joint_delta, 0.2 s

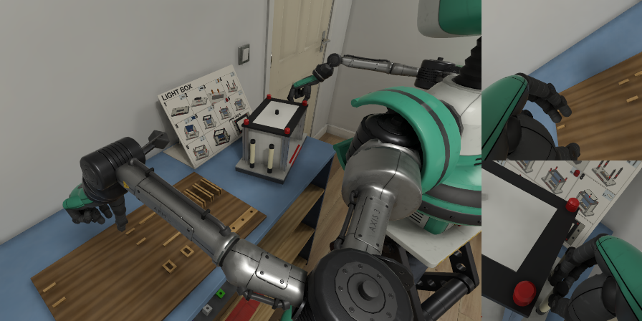R joints 76 37 -76 74 94 -54 -3, 593 -96 1034, -15 21 -97, 80 61 1, 8, tips 14 35 124, 23 57 124, 6 60 124, -10 43 56, -22 42 51. L joints 100 128 -85 104 84 -65 6, 239 671 1132, 1 0 -100, -86 -51 -1, 32, tips 15 -23 125, 24 -70 125, 7 -71 125, -10 -40 66, -21 -39 59. Torso joints 355. Base. Camera -204 629 1554, 69 -39 -60, -50 -87 -1

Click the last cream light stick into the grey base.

R499502499506497501505492t502516495i499493497m500489495r500500500l500500500 L500500500500500500500501t500500500i500500500m500500500r500500500l500500500 B500500500
